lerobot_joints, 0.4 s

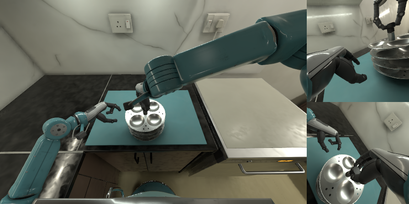R joints 119 15 -105 119 66 -67 89, 419 35 189, 0 0 -100, 91 40 0, 25, tips 15 27 124, 24 67 125, 6 67 125. L joints 0 29 3 125 63 -53 0, 446 185 83, 22 -58 -79, -87 24 -42, 25, tips 16 -19 125, 16 -74 126, 6 -43 74. Torso joints 306. Base. Head 0 48. Camera 147 0 510, 67 0 -74, 0 -100 0
{"right_j1.pos": 119.4, "right_j2.pos": 14.5, "right_j3.pos": -104.8, "right_j4.pos": 118.7, "right_j5.pos": 66.2, "right_j6.pos": -67.0, "right_j7.pos": 89.3, "right_grip.pos": 26, "right_thumb_x.pos": 14.7, "right_thumb_y.pos": 27.0, "right_thumb_z.pos": 124.0, "right_index_x.pos": 24.0, "right_index_y.pos": 66.5, "right_index_z.pos": 125.0, "right_middle_x.pos": 6.4, "right_middle_y.pos": 67.0, "right_middle_z.pos": 124.7, "left_j1.pos": 0.0, "left_j2.pos": 29.2, "left_j3.pos": 3.3, "left_j4.pos": 125.2, "left_j5.pos": 62.7, "left_j6.pos": -52.9, "left_j7.pos": -0.2, "left_grip.pos": 26, "left_thumb_x.pos": 15.5, "left_thumb_y.pos": -18.7, "left_thumb_z.pos": 124.6, "left_index_x.pos": 15.6, "left_index_y.pos": -74.3, "left_index_z.pos": 125.9, "left_middle_x.pos": 6.2, "left_middle_y.pos": -43.2, "left_middle_z.pos": 74.1, "t1.pos": 306.3, "forward.pos": 0.0, "left.pos": 0.0, "turn_left.pos": 0.0, "pan.pos": 0.0, "tilt.pos": 48.0}

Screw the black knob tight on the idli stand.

{"right_j1.pos": 117.6, "right_j2.pos": -2.9, "right_j3.pos": -101.9, "right_j4.pos": 103.0, "right_j5.pos": 79.9, "right_j6.pos": -98.2, "right_j7.pos": 131.8, "right_grip.pos": 10, "right_thumb_x.pos": 15.8, "right_thumb_y.pos": 45.2, "right_thumb_z.pos": 119.0, "right_index_x.pos": 22.5, "right_index_y.pos": 58.0, "right_index_z.pos": 122.9, "right_middle_x.pos": 6.2, "right_middle_y.pos": 59.3, "right_middle_z.pos": 121.8, "left_j1.pos": 0.0, "left_j2.pos": 29.1, "left_j3.pos": 3.2, "left_j4.pos": 125.1, "left_j5.pos": 62.7, "left_j6.pos": -52.8, "left_j7.pos": -0.3, "left_grip.pos": 26, "left_thumb_x.pos": 15.6, "left_thumb_y.pos": -18.8, "left_thumb_z.pos": 124.6, "left_index_x.pos": 15.5, "left_index_y.pos": -74.2, "left_index_z.pos": 125.9, "left_middle_x.pos": 5.7, "left_middle_y.pos": -43.9, "left_middle_z.pos": 74.0, "t1.pos": 306.9, "forward.pos": 0.0, "left.pos": 0.0, "turn_left.pos": 0.0, "pan.pos": 0.0, "tilt.pos": 48.0}
